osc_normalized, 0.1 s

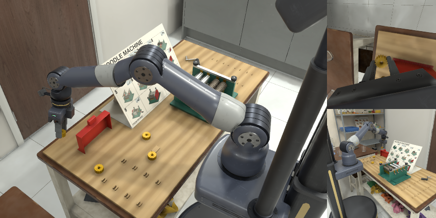R 693 200 883, 3 24 -97, 34 -92 -22, 34. Base. Camera -36 744 1791, 35 -64 -69, -87 -49 1

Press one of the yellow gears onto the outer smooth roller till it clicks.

[-0.056, -0.114, 0.060, 0.123, 0.010, -0.060, 0.99, 0.000, 0.000, 0.000]
